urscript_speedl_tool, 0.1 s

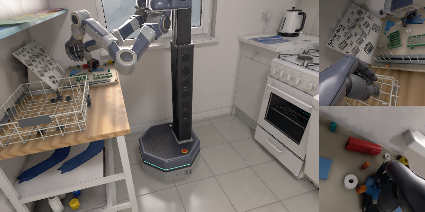R -559 509 1499, -1 100 0, 12 0 99, 22, tips 16 21 106, 17 72 107, 6 44 69, -10 40 61, -21 40 55. L -451 284 1061, 0 100 0, 81 0 -58, 5, tips 15 -37 124, 21 -57 125, 4 -57 125, -12 -58 122, -27 -59 109. Base. Camera 1328, -3 50 87, 100 6 0

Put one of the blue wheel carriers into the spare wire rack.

speedl(in_tool([0.000, -0.001, -0.030, 0.00, 0.00, 0.00]), a=5) # right
rq_move(237) # right
set_thumb([0.000, 0.000, 0.000]) # right
set_index([0.000, 0.000, 0.000]) # right
set_middle([0.000, 0.000, 0.000]) # right
set_ring([0.000, 0.000, 0.000]) # right
set_little([0.000, 0.000, 0.000]) # right
speedl(in_tool([0.037, -0.021, 0.005, 0.07, 0.25, -0.09]), a=5) # left
rq_move(240) # left
set_thumb([0.000, 0.000, 0.000]) # left
set_index([0.000, 0.000, 0.000]) # left
set_middle([0.000, 0.000, 0.000]) # left
set_ring([0.000, 0.000, 0.000]) # left
set_little([0.000, 0.000, 0.000]) # left
set_base([0.000, 0.000, 0.00])
